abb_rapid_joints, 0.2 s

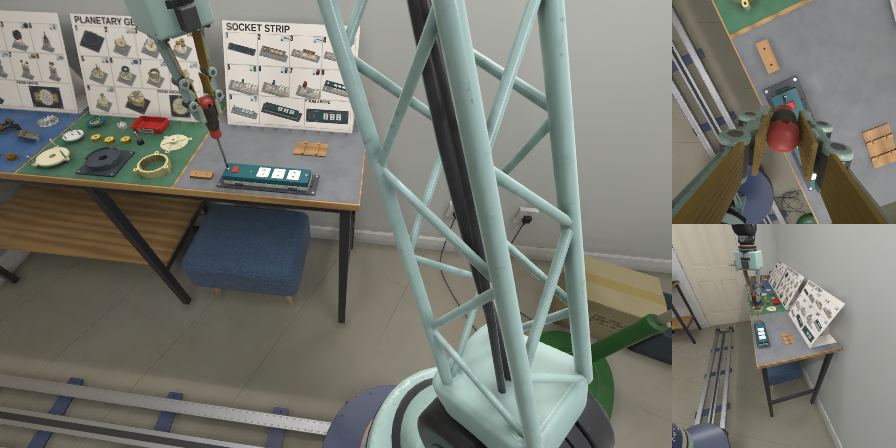R joints -19 29 90 0 61 166, 770 259 217, 0 0 -100, 55 -84 0, 31. Torso joints 18. Base. Camera 52 185 591, 61 -20 -77, -32 -95 0
MoveAbsJ [-19.4,28.6,90.2,-0.3,61.3,166.4], vmax, fine, tool0;
g_MoveTo 30.7;
Set_torso [17.8];
Set_base [0.0,0.0,0.0];

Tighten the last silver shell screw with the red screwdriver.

MoveAbsJ [-19.4,28.5,90.1,-0.3,61.5,165.5], vmax, fine, tool0;
g_MoveTo 21.8;
Set_base [0.1,0.1,0.0];
